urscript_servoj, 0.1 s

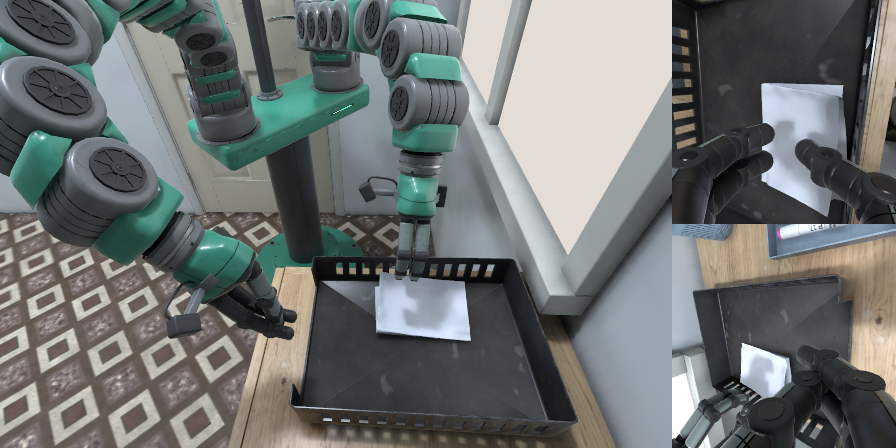R joints 18 16 15 13 20 24 90, 736 -490 958, 46 42 -78, -58 -53 -62, 0, tips 0 27 140, 12 18 153, -12 17 152. L joints -59 26 18 0 7 27 -27, 760 -291 900, 22 -35 -91, -61 68 -41, 15, tips 0 17 145, 12 -15 147, -12 -15 147. Camera 964 -591 1326, -57 46 -68, 68 73 -7
servoj([0.3151, 0.2868, 0.2570, 0.2226, 0.3550, 0.4224, 1.5757]) # right
rq_move(255) # right
set_thumb([0.000, 0.027, 0.140]) # right
set_index([0.012, 0.018, 0.153]) # right
set_middle([-0.012, 0.017, 0.152]) # right
servoj([-1.0246, 0.4502, 0.3155, -0.0076, 0.1172, 0.4780, -0.4658]) # left
rq_move(224) # left
set_thumb([0.000, 0.017, 0.145]) # left
set_index([0.012, -0.015, 0.147]) # left
set_middle([-0.012, -0.015, 0.147]) # left

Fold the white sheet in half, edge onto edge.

set_thumb([0.000, 0.034, 0.135]) # right
set_index([0.012, 0.013, 0.152]) # right
set_middle([-0.012, 0.014, 0.153]) # right
servoj([-1.0630, 0.4482, 0.3399, -0.0019, 0.1352, 0.4632, -0.1688]) # left
set_middle([-0.012, -0.016, 0.147]) # left
